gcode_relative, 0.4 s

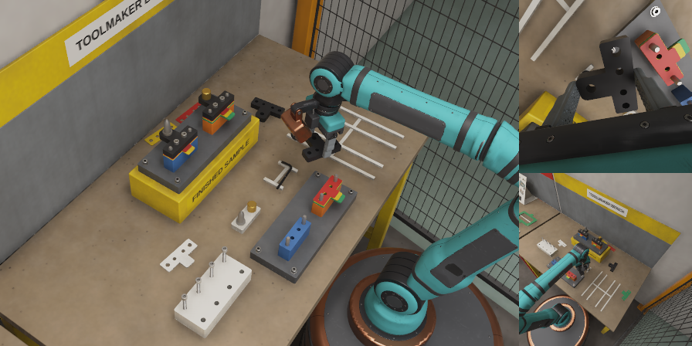R 393 -53 148, 1 0 -100, -79 61 -1, 72. Camera 147 1043 1292, 22 -62 -76, -91 -41 7

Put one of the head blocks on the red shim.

G91 G1 X-23.4 Y39.4 Z-0.4 A0.0 B0.3 C15.5 S61.5
